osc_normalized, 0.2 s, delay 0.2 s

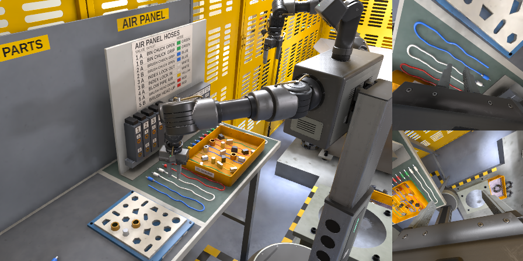R 565 -386 366, 0 0 -100, 0 -100 0, 110. L 422 470 102, 0 0 -100, 86 51 0, 27. Base. Camera -390 1188 936, 60 -62 -50, -71 -70 2

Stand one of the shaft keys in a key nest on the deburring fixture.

[0.000, 0.000, 0.000, 0.000, 0.000, 0.000, -1.00, 0.059, -0.286, 0.002, 0.002, 0.000, 0.058, 0.52, 0.000, 0.000, 0.000]
